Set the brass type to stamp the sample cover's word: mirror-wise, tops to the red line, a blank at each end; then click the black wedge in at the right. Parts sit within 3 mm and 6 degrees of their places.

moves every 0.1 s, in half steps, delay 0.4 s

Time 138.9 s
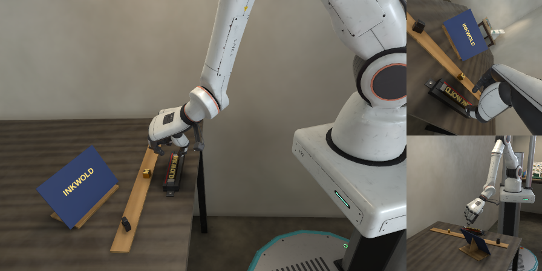C534 R464645439501592538401495516023t521536677i522599679m509562603r486557589l470556581e535490406

R470498435504526499500m500500501
R468498434503526497500
R466500431504528496500
R463500425504532496500
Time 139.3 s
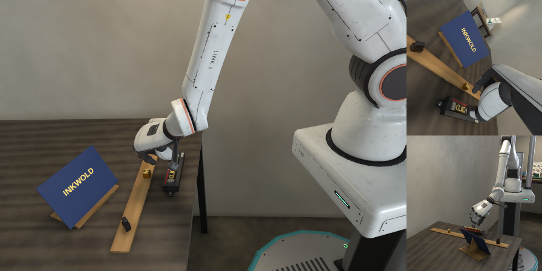C534 R458645426509592539406496533023t521536677i522598678m509562605r486557593l470556584e531492394

R461498416503534494500
R458498411503534494500
R458500414502532496500
R461500416502528496500
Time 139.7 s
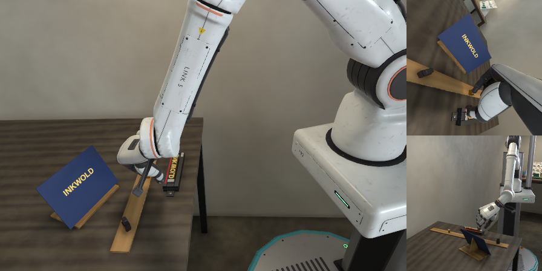C534 R451645411519590538415496552022t521536677i522598678m509562605r486557593l470556584e525497382

R467502429502520496500
R474504445500514497500
R481506465500508500500
R491506481500504500500
